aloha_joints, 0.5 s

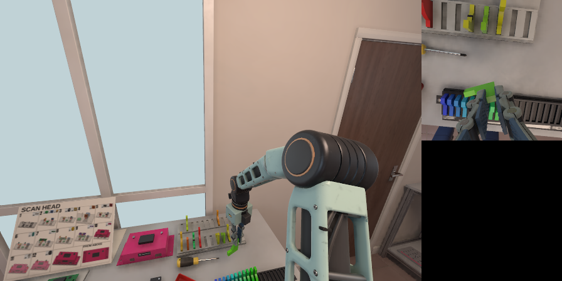R joints 39 25 33 113 -19 47 -17, 460 -89 165, 0 0 -100, 36 -93 0, 13. Torso joints 452. Base. Camera 12 117 756, 94 -18 -28, -19 -98 0
[0.677, 0.442, 0.571, 1.971, -0.324, 0.818, -0.289, 0.09, 0.452, 0.000, 0.000, 0.000]

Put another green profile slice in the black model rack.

[0.850, 0.429, 0.684, 2.026, -0.370, 0.815, -0.696, 0.06, 0.452, 0.000, 0.000, 0.000]
